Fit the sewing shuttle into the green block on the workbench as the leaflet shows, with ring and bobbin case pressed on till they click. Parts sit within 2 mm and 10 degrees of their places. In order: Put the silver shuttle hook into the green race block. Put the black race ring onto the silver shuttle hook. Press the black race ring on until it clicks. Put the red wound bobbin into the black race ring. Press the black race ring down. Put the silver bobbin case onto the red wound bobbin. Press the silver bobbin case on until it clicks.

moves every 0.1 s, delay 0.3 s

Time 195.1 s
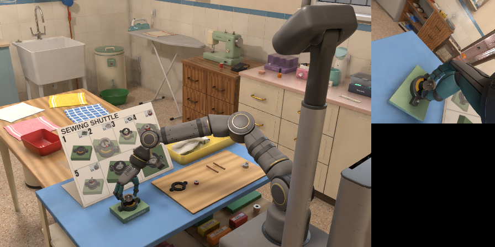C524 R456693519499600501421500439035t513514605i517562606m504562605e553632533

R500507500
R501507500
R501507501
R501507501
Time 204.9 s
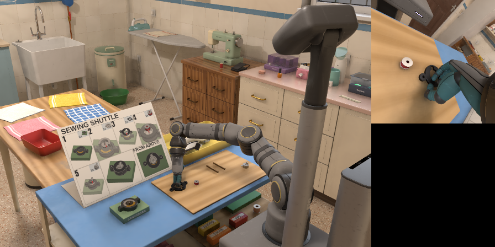C524 R499708561500600500486500401004t514526591i516548592m505536562e564651545

Rt501513495i502489494m500500497
R500500500t500508497i501492497m500500497
Ri501492496
Rt500509496i500491495m500500497
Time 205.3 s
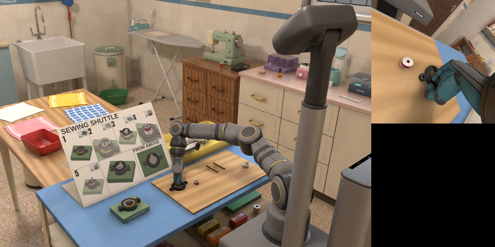C524 R499709561500600500486500401002t515527590i515548591m505536559e564651545

Rt502511495i502489494
Rt502513493i503488492m500500498
Rt502515492i503486491m500500498
R500499500t502517490i504484489m500501498
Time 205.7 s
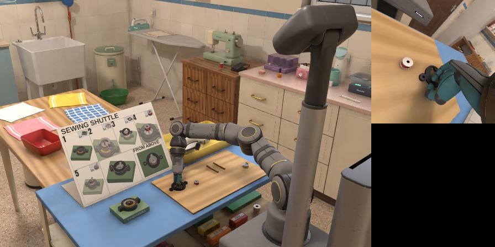C524 R499708561501600500486500401002t515527590i515548592m505536556e564651545

R500492500t502518490
R499481499500501500500t502519489i504482488
R497469496500506501500
R494463493500512501500
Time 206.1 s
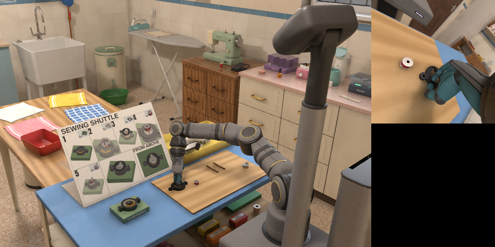C524 R499708561501600500486500401002t515527590i515548592m505537553e564650545

R492467490500519500500
R490475488500522500500e520483501
R489484487500524500500e521485501
R488490487500525501500
